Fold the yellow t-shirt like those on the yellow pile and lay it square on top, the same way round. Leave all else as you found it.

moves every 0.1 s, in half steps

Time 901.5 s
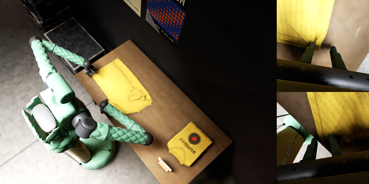C564 R406999457500600499598500520031e501988376 L353999571500600499419499441040e247927589

R500516497 L500514497
hold
hold
hold
L498498499
hold
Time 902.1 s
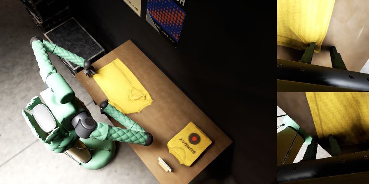C564 R406999457500600499598500520031e501989376 L353999571500600499419499441040e248927589

L500498497
hold
L500500497e512498507
Le508498506
L501498498
hold
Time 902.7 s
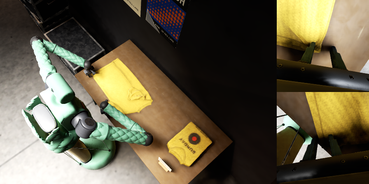C564 R406999457500600499598500520031e501989376 L353999571500600500419500441040e249927590

hold
R498500499 L500500497
hold
R500500497 L500502497
hold
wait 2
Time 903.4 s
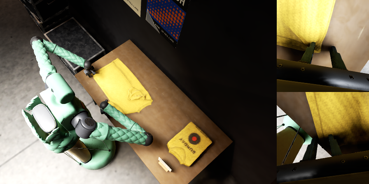C564 R406999457500600499598500520031e501989376 L353999571500600500419500441040e249927590

R500500497500500500497 L500500497497500500497
hold
R500500497500500500497 L498502496500500500497
R500500497500500500497
L498500496499500502497
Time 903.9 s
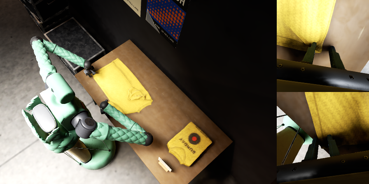C564 R406999457500600499598500520025e501989376 L353999571500600500419500441035e249927590

R498500499502500501497
L498502496500500500497
R500500497500500500497 L498502496500500500500
L498500496499500502497
R500500497500500500497
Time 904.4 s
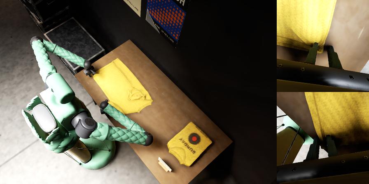C564 R406999457500600500598500520017e501989376 L353999571500600499419500441027e249927590

L498502496499500502497
R500500497500500500497
L498500496500500500497
R498500499500500500497
L497502498500500500497
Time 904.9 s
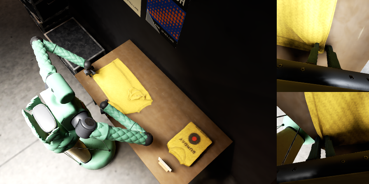C564 R406999457500600500598500520012e501989376 L353999571500600499419500441021e249927590

R500500497500500500497
L498500496499500502497
R500500497502500501497
L500502497499500502497
hold
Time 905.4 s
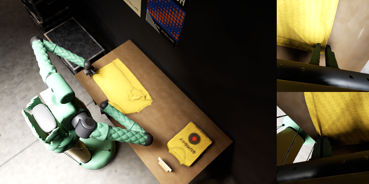C564 R406999457500600500598500520003e501989375 L354999571500600499419499441013e249927590

L498500496500500500497
R500500497500500500497
L497502498500500500497
hold
R498500496500500500507 L498500496499500502497
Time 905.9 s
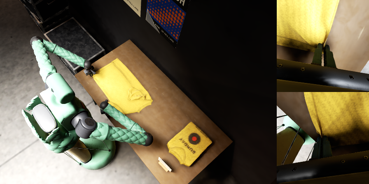C564 R406999457500600500598500520003e501989375 L353999571500600499419500441002e249927590

hold
hold
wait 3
R498500499500500500490
hold
hold
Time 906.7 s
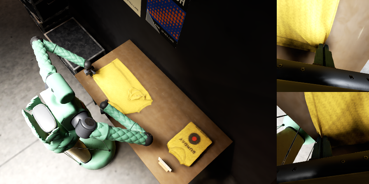C564 R406999457500600500598500520003e501989376 L353999571500600499419499441002e249927590

hold
R500500497
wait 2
R501488498 L498496499
R504476501500498500500 L498490499
R508462503500496500500 L500480500
R511450506500496500500 L503472500
